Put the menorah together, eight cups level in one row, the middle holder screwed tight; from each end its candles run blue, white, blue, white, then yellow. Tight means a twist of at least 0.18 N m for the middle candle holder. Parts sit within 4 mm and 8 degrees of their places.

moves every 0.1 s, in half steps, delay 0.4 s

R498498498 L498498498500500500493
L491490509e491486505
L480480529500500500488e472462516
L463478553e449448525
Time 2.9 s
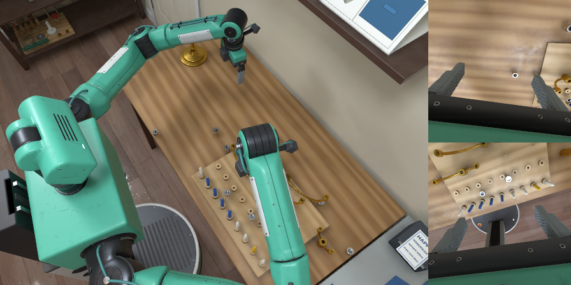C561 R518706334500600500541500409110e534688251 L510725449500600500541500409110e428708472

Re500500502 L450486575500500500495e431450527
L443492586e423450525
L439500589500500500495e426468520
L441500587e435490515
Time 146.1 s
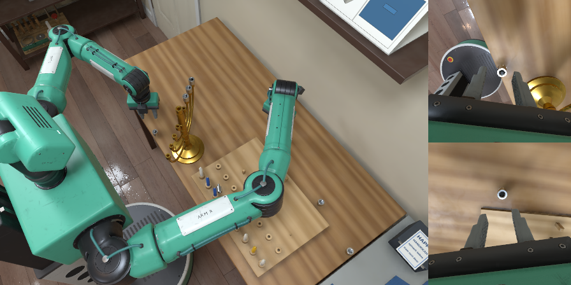C561 R551763408500600500574500433039e524697319 L428766422500600501600500502042e354713479

R497496496
hold
hold
hold
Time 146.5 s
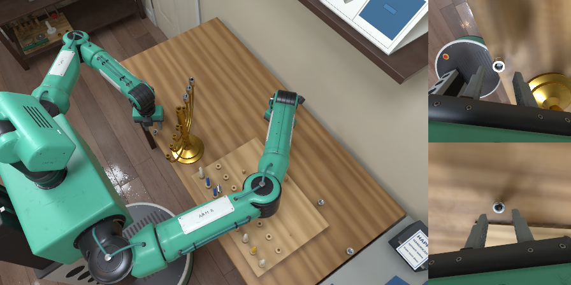C561 R552771408500600500573500432039e523702320 L429772417500600500600500503040e359717478

R500498498
hold
hold
hold
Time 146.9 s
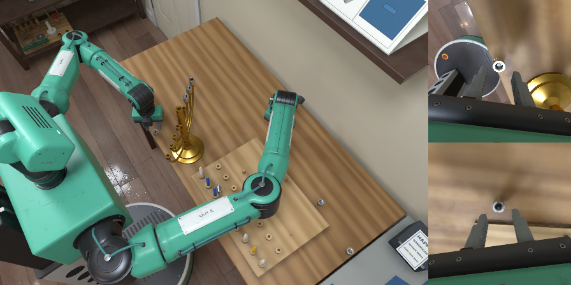C561 R552771408500600500573500432039e524702320 L429772417500600500600500503040e359717478

L498516500
L498532500
L498536500
L500534498
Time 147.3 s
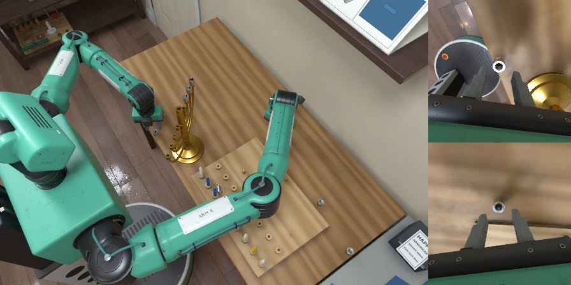C561 R552771408500600500573500432039e524702320 L429772418500600500600500503040e359717478

L500528498500500500500
L499520496
hold
L500500498
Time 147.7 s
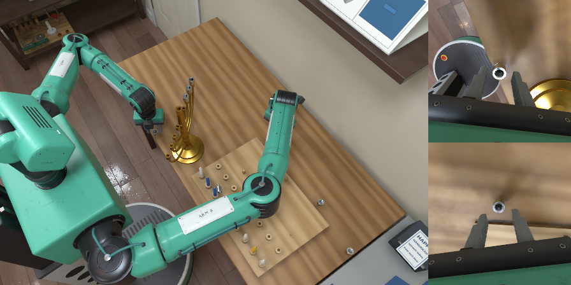C561 R552771408500600500573500432039e524702320 L429780418500600500600500503040e358721477

L500498498500500500473
hold
hold
hold
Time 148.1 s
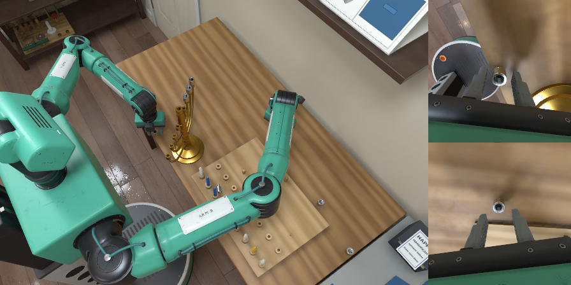C561 R552771408500600500573500432039e524702320 L429783418500600500600500503040e358722477

hold
hold
L500474498
L500446498
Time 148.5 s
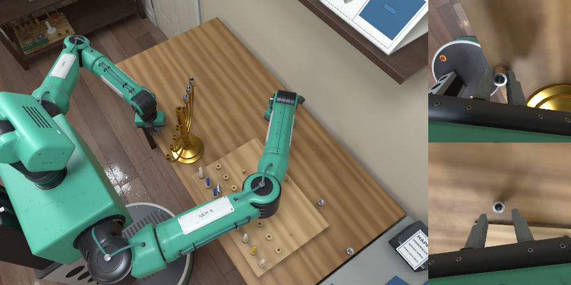C561 R552771408500600500573500432039e524702320 L429783418500600500600500503022e358722477

L505420495
L511406494e527460506
L517402494e533452508
L519402491
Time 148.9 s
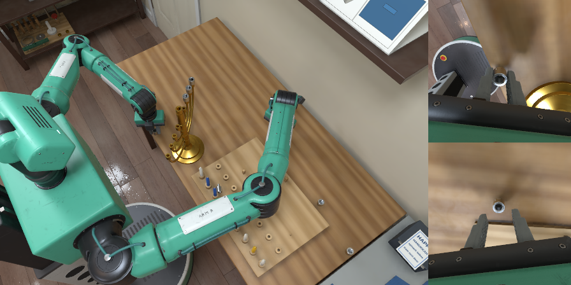C561 R552771408500600500573500432039e524702320 L429777418500600500600500503022e358720477

L523402491
L529402492
L537404491
Re497502506 L543406488e556438495
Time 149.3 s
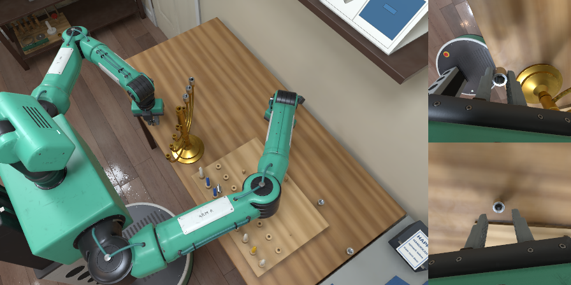C561 R552771408500600500573500432039e524702320 L432756417500600500600500503022e364710479

L545408488e555424489
L549412487e550420485
L556418484e552424481
L564426481e555424474
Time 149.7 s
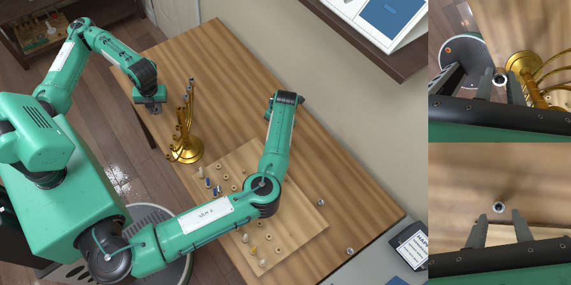C561 R552771408500600500573500432039e524702320 L442733415500600500600500503022e375699478

L572444480e559438472
L576464482e563462471
L559494486e550490479
L533516492
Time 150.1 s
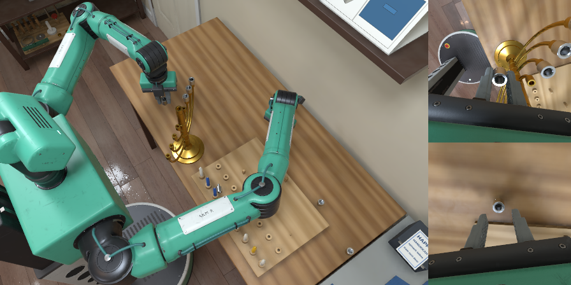C561 R552771408500600500573500432039e524702320 L453718413500600500600500503022e387682474

L512514496
hold
hold
hold
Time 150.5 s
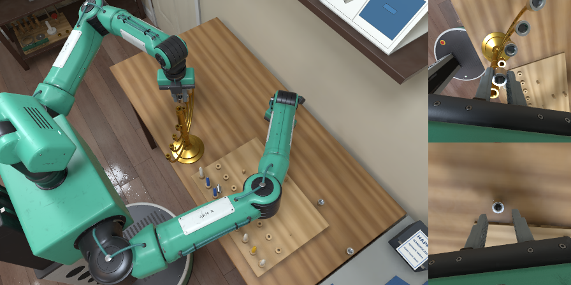C561 R553772408500600500573500432039e524702320 L466716410500600500600500503022e397677470

L497518496
L496534497
L496536497
L498528498
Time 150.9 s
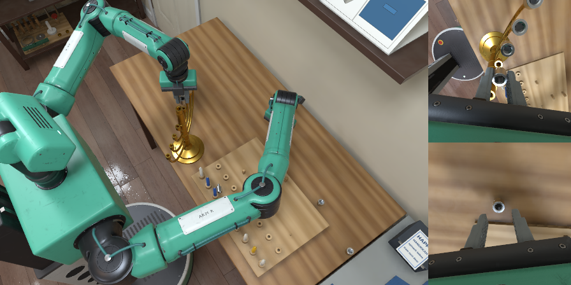C561 R552771408500600500573500432039e524702320 L466716410500600500600500503022e397677470

L498516498
hold
hold
R498516498 L497502496
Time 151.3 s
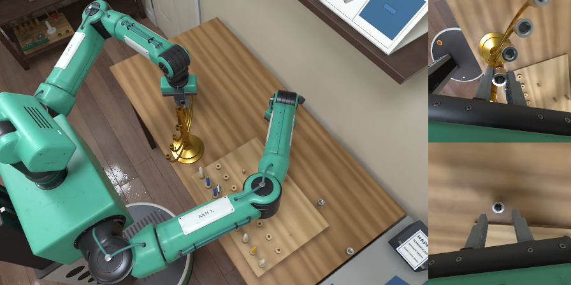C561 R552771408500600500573500432039e524702320 L466723410500600500600500503022e397681471

R500536500 L499506496500500500514
R500544502 L500506498500500500512
R498540502 L500496498
R496530501 L498470498
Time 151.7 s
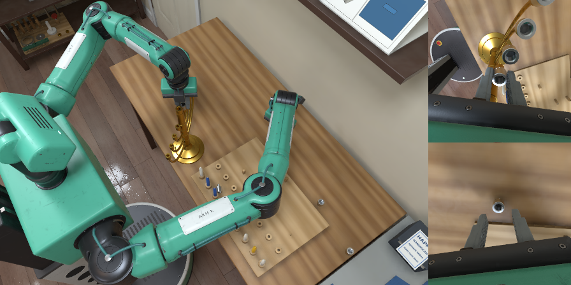C561 R552774408500600500573500432039e524702320 L465724410500600500600500503022e397682471

R496520499502502500474 L492444499
R497508496 L472438504
R499500496500500498500 L449450511
L420470519e430490521
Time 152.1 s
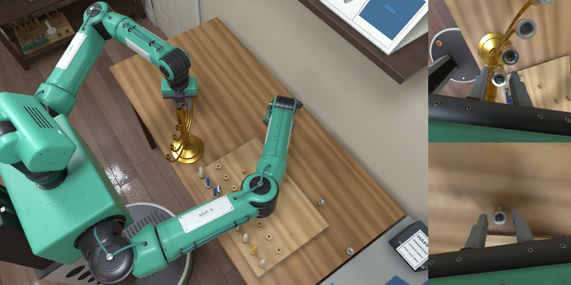C561 R553782409500600500573500432039e522707322 L466723410500600500600500503034e397681471

L398490524
L391500527
L393506528
L395514528
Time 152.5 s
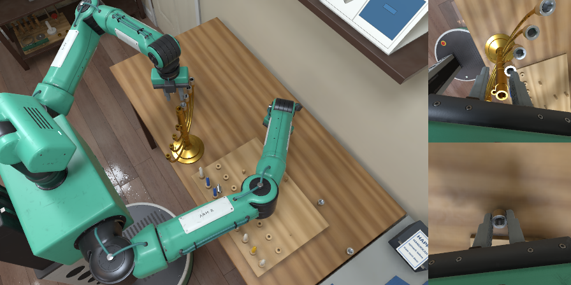C561 R553783408500600500573500431022e522708322 L455712412500600500600500503034e387677473

L395518526
L392522525
L396522522
L413518516
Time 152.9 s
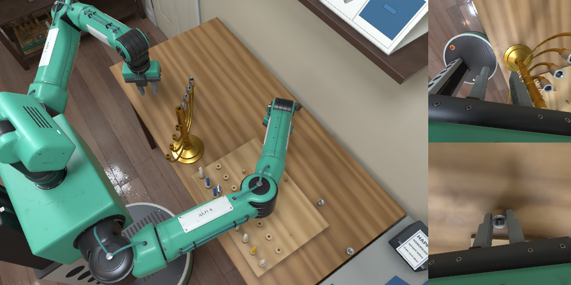C561 R552783409501600500573500431022e522708322 L432714419501600500600499503034e363681478

L437514510
L466506505
hold
hold
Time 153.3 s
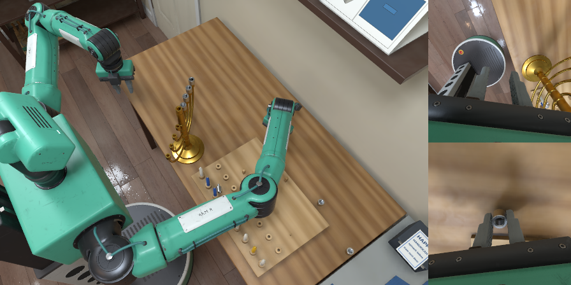C561 R552783409501600500573499431022e522708322 L410719424501600500600499503034e338688476

hold
R496474499
R490450499500498500500
R475430493500496500500
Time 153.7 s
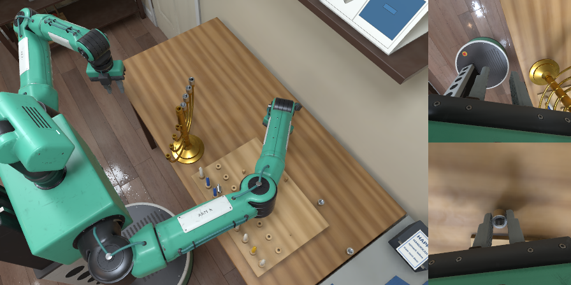C561 R553783409501600500573500431022e522708322 L406720425500600500600500503034e332689475

R456420488500496500500
R446412485500496502500
R438410486500494502500
R434412489500494502500e504446481
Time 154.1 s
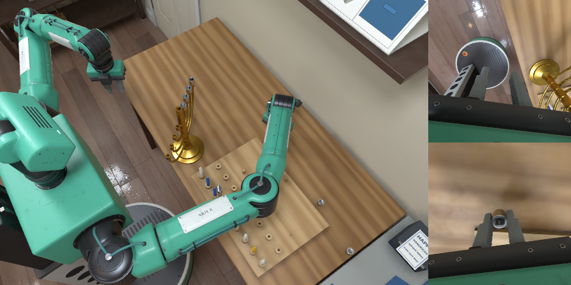C561 R549772408501600500574499433022e524703320 L406720425500600500600500503034e332689475

R432414487500494500500
R432414487
R434416487500496502500
R433420485500494502500
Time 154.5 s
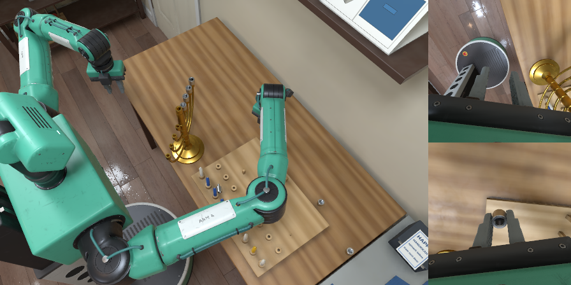C561 R537755406501600501576500436022e526691313 L406720425500600500600500503034e332689475

R431424481498494502500
R427424480498494500500
R423424480500494500500
R421426482500494502500
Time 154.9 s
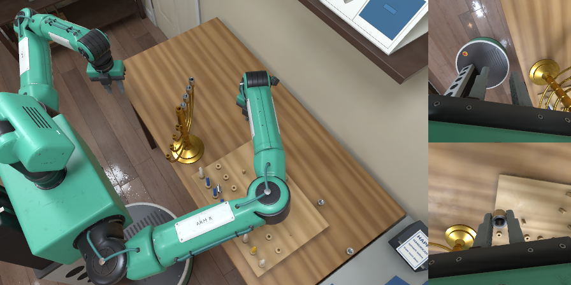C561 R520736403501600501579500439022e526681310 L406720425500600500600500503034e332689475

R421430480500494502500
R417436481e485458506
R414442479500496500500e483458508
R411448480500494500500e482464513
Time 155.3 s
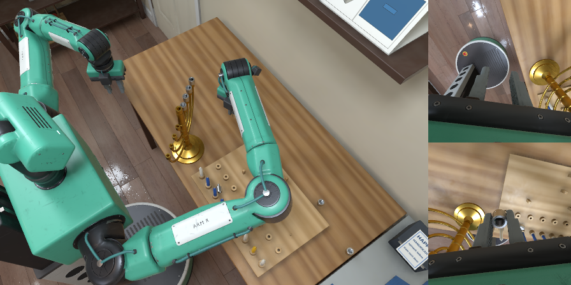C561 R506721400501600501582500442022e524672308 L406720425500600500600500503034e332689475

R406454478498494500500e480468517
R402468479498494502500e479472521
R402484479500492502500
R412516479500492500500
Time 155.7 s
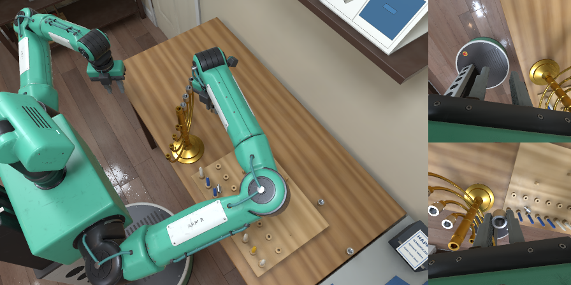C561 R487709396501600501584500445022e520663309 L406720425500600500600500503034e332689475

R433544483500492500500
R460556489500494502500
R483552492
R495530495500498502500
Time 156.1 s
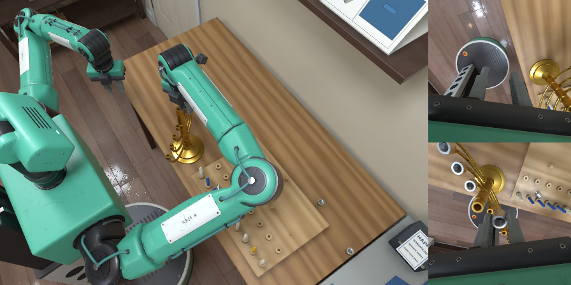C561 R464708392501600500587499450022e516658314 L406720425500600500600500503034e332689475

R497508496
hold
hold
R499514496500500498500
